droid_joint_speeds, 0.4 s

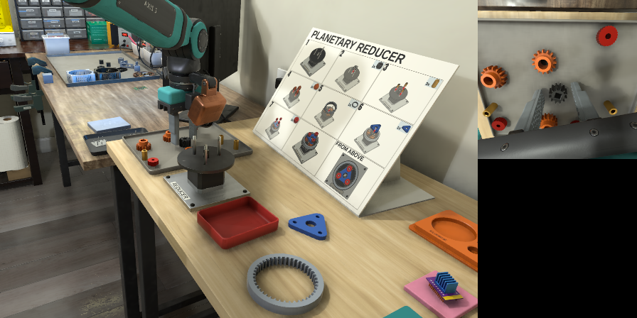R joints -46 7 106 0 67 115, 508 459 27, -1 0 -100, 94 35 -1, 42. Camera 255 -378 394, 39 81 -43, 91 -41 5

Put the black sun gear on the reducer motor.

[0.00, 0.00, 0.00, -0.01, -0.01, 0.01, 0.98]
